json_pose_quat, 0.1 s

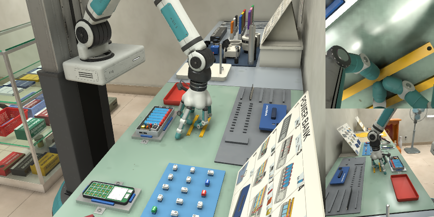R 533 -71 762, -12 -3 -99, 98 18 -12, 8, tips 0 -14 133, 101 -33 139, 7 9 132, -6 8 133, -100 -33 139. Base. Camera 972 -1015 1343, -46 77 -44, 87 48 -7
{"arm": {"position": [0.533, -0.071, 0.762], "rotation": [0.038, -0.639, -0.767, 0.049], "gripper": 0.008, "thumb": [0.000, -0.014, 0.133], "index": [0.101, -0.033, 0.139], "middle": [0.007, 0.009, 0.132], "ring": [-0.006, 0.008, 0.133], "little": [-0.100, -0.033, 0.139]}, "base": [0.000, 0.000, 0.000]}

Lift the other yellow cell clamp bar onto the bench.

{"arm": {"position": [0.532, -0.072, 0.761], "rotation": [0.037, -0.639, -0.767, 0.049], "gripper": 0.005, "thumb": [0.000, -0.012, 0.131], "middle": [0.006, 0.008, 0.131], "ring": [-0.005, 0.006, 0.132]}}
